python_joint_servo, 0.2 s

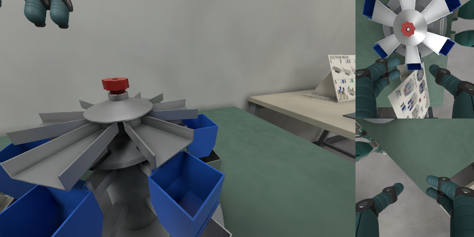R joints 84 116 -51 121 120 -99 69, 297 -406 388, 0 0 -100, 79 -61 0, 38, tips 0 -28 146, 12 27 147, -12 27 147. L joints 108 49 -62 112 -73 100 -98, 374 59 359, 4 1 -100, -99 12 -4, 48, tips 0 33 145, 12 -32 146, -12 -32 146. Torso joints 471. Base. Head -18 26. Camera 195 -28 313, 86 -28 -44, -31 -95 0
right.servo_j([1.465, 2.028, -0.884, 2.107, 2.088, -1.736, 1.209])
right.gripper.move(0.038)
right.move_thumb(0.000, -0.028, 0.146)
right.move_index(0.012, 0.027, 0.147)
right.move_middle(-0.012, 0.027, 0.147)
left.servo_j([1.884, 0.862, -1.088, 1.950, -1.277, 1.744, -1.716])
left.gripper.move(0.048)
left.move_thumb(0.000, 0.033, 0.145)
left.move_index(0.012, -0.032, 0.146)
left.move_middle(-0.012, -0.032, 0.146)
torso.move(0.471)
base.move(0.000, 0.000, 0.000)
head.move(-0.312, 0.451)

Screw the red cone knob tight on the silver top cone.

right.move_thumb(0.000, -0.027, 0.146)
right.move_index(0.012, 0.026, 0.147)
left.servo_j([1.838, 1.023, -1.031, 2.047, -1.226, 1.775, -1.771])
